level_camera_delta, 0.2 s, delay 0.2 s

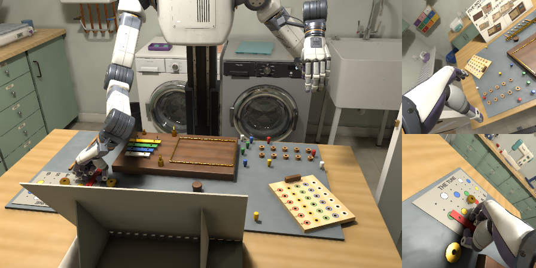R -348 631 858, 0 100 -1, -100 0 8, 13, tips 18 27 106, 17 67 108, 7 43 75, -10 40 66, -21 39 60. L 327 378 1019, 0 100 0, 12 0 99, 96, tips 15 12 123, 21 -106 124, 4 -106 125, -13 -107 122, -28 -104 102. Base. Camera 1490, -1 48 88, 100 2 0

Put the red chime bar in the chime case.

R500503500500500500501t500500500i500501500m500500500r500500500l500500500 L500500500 B500500500
